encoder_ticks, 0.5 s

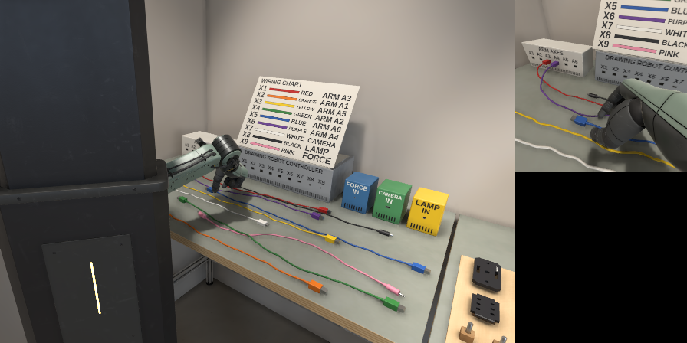R joints 74 -9 116 36 -78 -8, 344 -323 35, 40 29 -87, 59 -81 0, 14, tips 20 33 148, 20 79 150, 8 52 89, -14 48 80. Torso joints 702. Base. Camera -678 -115 493, 89 -30 -36, -30 -95 4
2891,1949,3371,2459,1156,1958,14,20,33,148,20,79,150,8,52,89,-14,48,80,702,0,0,2048

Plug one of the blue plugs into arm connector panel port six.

2857,1935,3352,2447,1202,1967,11,20,34,148,21,77,150,8,53,90,-13,49,80,702,0,0,2048
